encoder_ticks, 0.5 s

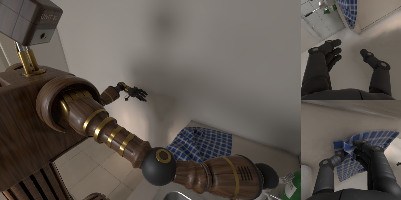R joints -3 75 45 111 -89 -152, 359 -727 941, 21 48 -85, -28 87 42, 11, tips 0 -15 145, 23 14 146, 0 13 147, -23 14 147. L joints 36 -11 72 -118 85 79, 665 -77 1062, 13 -95 -28, 48 30 -82, 49, tips 0 34 145, 23 -32 147, 0 -32 147, -23 -33 147. Torso joints 807. Camera -137 -731 1569, 72 53 -45, 59 -81 -2
2009,2897,2556,3309,1034,323,11,0,-15,145,23,14,146,0,13,147,-23,14,147,2455,1927,2863,710,3013,2948,49,0,34,145,23,-32,147,0,-32,147,-23,-33,147,807

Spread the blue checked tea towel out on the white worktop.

2009,2897,2556,3309,1034,323,24,0,-22,145,23,20,146,0,20,147,-23,20,147,2455,1927,2863,710,3013,2948,49,0,34,145,23,-33,147,0,-33,147,-23,-33,147,807
